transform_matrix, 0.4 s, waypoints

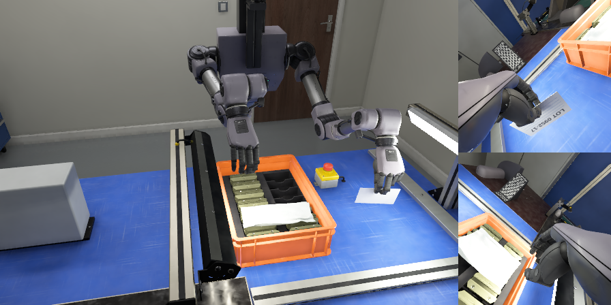R 695 -99 1117, 1 -2 -100, 98 18 1, 30, tips 15 25 124, 22 69 125, 5 69 125, -13 69 121, -33 70 110. L 664 329 974, 1 -1 -100, -99 17 -1, 0, tips 15 -41 123, 21 -56 124, 5 -56 124, -12 -43 56, -28 -40 51. Base. Camera 1476 -208 1645, -85 6 -53, 8 100 -2
right matrix: -0.180 0.984 0.011 0.695 0.983 0.181 -0.021 -0.099 -0.022 0.007 -1.000 1.117; gripper: 0.030; thumb: 0.015 0.025 0.124; index: 0.022 0.069 0.125; middle: 0.005 0.069 0.125; ring: -0.013 0.069 0.121; little: -0.033 0.070 0.110
left matrix: -0.169 -0.985 0.012 0.664 -0.986 0.169 -0.005 0.329 0.003 -0.013 -1.000 0.974; gripper: 0.000; thumb: 0.015 -0.041 0.123; index: 0.021 -0.056 0.124; middle: 0.005 -0.056 0.124; ring: -0.012 -0.043 0.056; little: -0.028 -0.040 0.051
base: 0.000 0.000 0.000

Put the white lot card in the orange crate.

right matrix: -0.211 0.977 0.003 0.693 0.977 0.211 0.004 -0.121 0.003 0.003 -1.000 1.168; index: 0.023 0.069 0.125
left matrix: -0.169 -0.985 -0.031 0.682 -0.986 0.169 -0.002 0.255 0.007 0.030 -1.000 1.035; thumb: 0.015 -0.044 0.122; index: 0.021 -0.055 0.124; middle: 0.005 -0.054 0.123; ring: -0.012 -0.042 0.056; little: -0.027 -0.040 0.051
